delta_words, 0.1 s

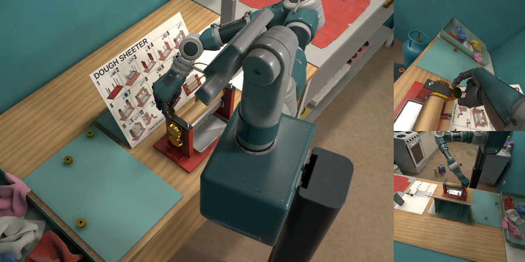R -81 1026 858, 0 100 0, -77 0 -63, 5, tips -2 33 124, 33 61 125, 6 45 70, -10 42 62, -22 41 56. Base. Camera 1220, 0 80 60, 100 0 0

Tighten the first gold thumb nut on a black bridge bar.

R right 0 close 5t509508500i493491498m500500500r500500500l500500500 B500500500
